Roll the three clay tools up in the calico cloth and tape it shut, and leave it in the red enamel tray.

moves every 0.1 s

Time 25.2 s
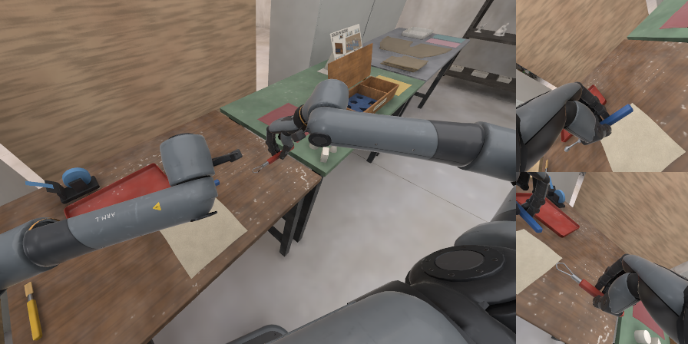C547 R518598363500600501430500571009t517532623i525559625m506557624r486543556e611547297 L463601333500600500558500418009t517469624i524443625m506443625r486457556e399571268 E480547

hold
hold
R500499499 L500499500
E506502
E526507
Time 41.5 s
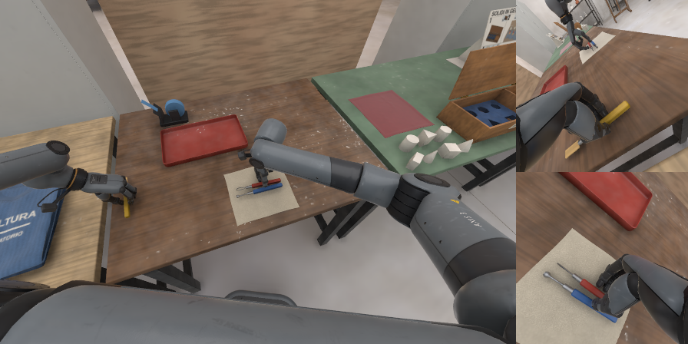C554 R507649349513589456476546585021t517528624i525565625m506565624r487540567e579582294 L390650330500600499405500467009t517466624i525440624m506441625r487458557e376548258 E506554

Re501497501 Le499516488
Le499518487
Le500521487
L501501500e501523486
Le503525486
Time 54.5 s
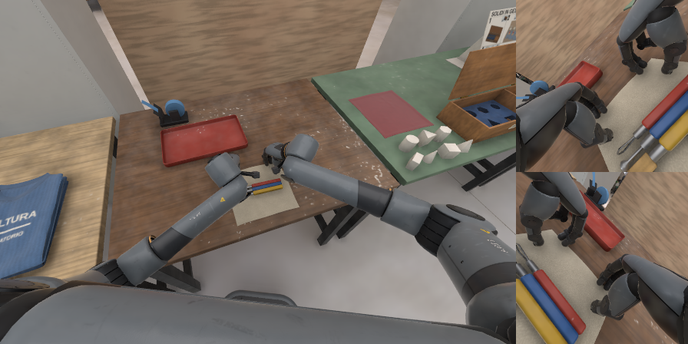C554 R516651367499600503447497585031t517523624i526570625m506570624r487540567e592589281 L482650356500600503507503400031t517477624i526429624m506429625r487460566e425613262 E506554

hold
Rt500499500
hold
Lt500501500
Rt500504500i500498500m500498500 Lt500497500i500502500m500503500
R501502499t500505500i500495500m500495500 L500501499t500495500i500504500m500505500
R501502498t500506500 L501501497i500504500m500505500
R501503497t500505500i500495500m500495500 L501502497t500494500i500504500m500505500
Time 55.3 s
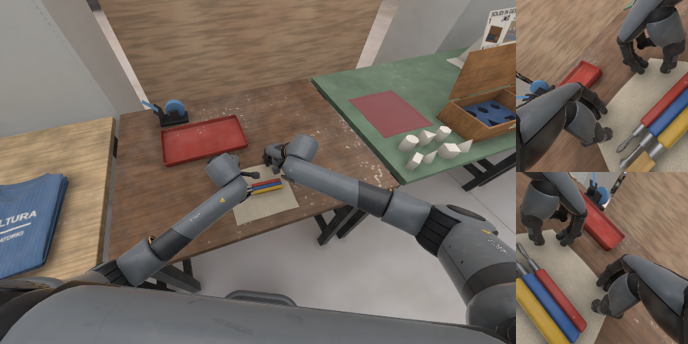C554 R516651366499600503447497585024t517526624i525567625m506567624r487540567e592589281 L482650355500600502507502400024t517474624i525433625m506433625r487460566e425613261 E506554

R501503497t500505500i500495500m500495500 L502502498t500495500i500504500m500505500
R501503497t501505500i500495500m500495500 L502502497t500495500i500504500m500505500
R501502496t501505500i500495500m500495500 L501502497t501494500i500505500m500505500
R501502496t501505500i500495500m500495500 L501502497t501495500i500505500m500505500
R501502497t501505500i500495500m500495500 L501502497t501495500i500505500m500505500
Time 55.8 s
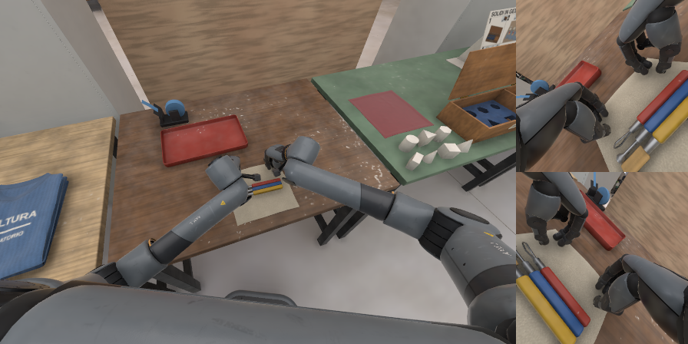C554 R517651365499600503447497585010t516534624i525560625m506560625r487540567e594590280 L482650353500600503507503400011t516467624i525439625m506441625r487460566e425614260 E506554

R501502498t501504500i500495500m500495500 Lt501494500i500505500m500506500
Rt501504500i500495500m500495500 L500502499t501495500i500505500m500506500
Rt500504500i499495500m500495500 Lt501494500i500505500m500506500
Rt500505500i499494500m500495500 Lt501493500i500505500m500506500
Rt500505500i499494499m500495500 Lt501493500i499505500m500505500
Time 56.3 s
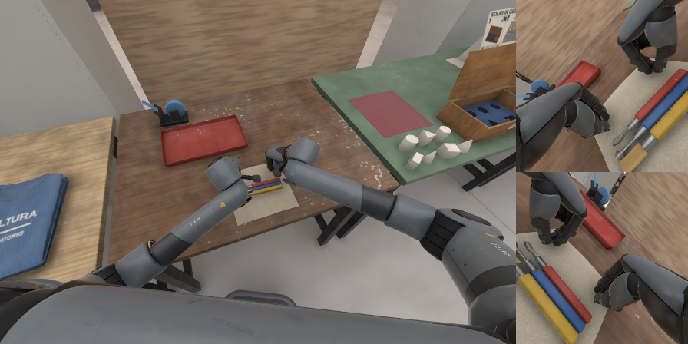C554 R517651364499600503447497585000t516539624i524553625m506552625r487540567e594590280 L482650353500600503507503400000t516461625i524446625m506449625r487460566e425614260 E506554

Rt500505500m500495500 Lt501492499i499506499
Rt501507500i500496499 Lt501493499i500504500m500502499
Rt501506498m500498499 Lt501490497i500504499m500505498r500500499
Rt501511497i499494498m500495498r500500498 Lt502486496i500505498m500506497r500500497
R500503501t502512496i499492497m500494497r500500497 L500502503t502486496i500505498
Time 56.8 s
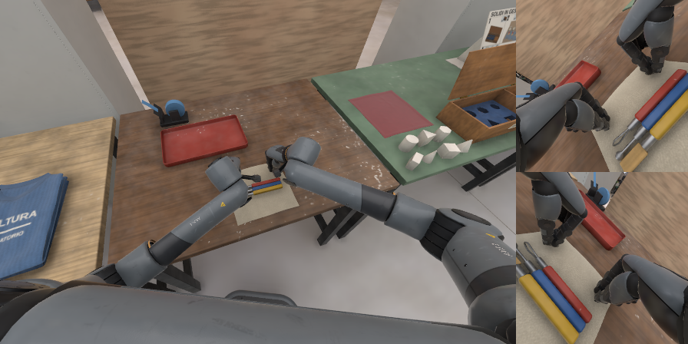C554 R517651364499600503447497585000t516540625i524551625m506549625r487541566e594590280 L482650353500600503507503400000t516459625i524450625m506451626r487460565e425614260 E506554

R499503502 L500502504t502486496i500505498r500500497
R499503503r500500497 L500503504r500500497
R499503504r500500497 L499503503t502485496m500505497r500500497
R499503504 L498503503r500500497
R500503504r500500497 L498503504r500500497
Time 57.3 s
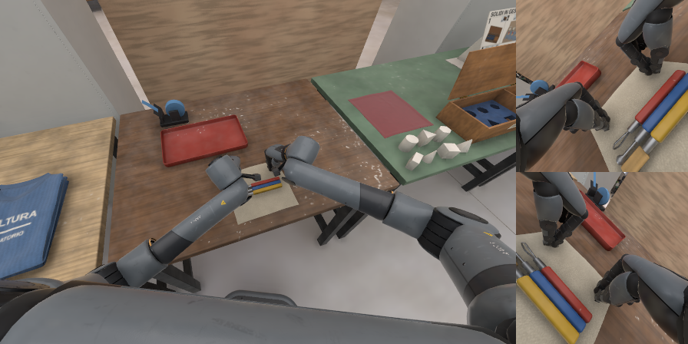C554 R516651365499600503447497585000t516541625i524550625m506548625r487541562e593590281 L482650354500600503507503400000t515460625i524451624m506452625r487460561e425614261 E506554

R500503503r500500497 L498502504
R500503503 L498502504r500499498
Rr500501497 Lr500499498
hold
Lr500499499
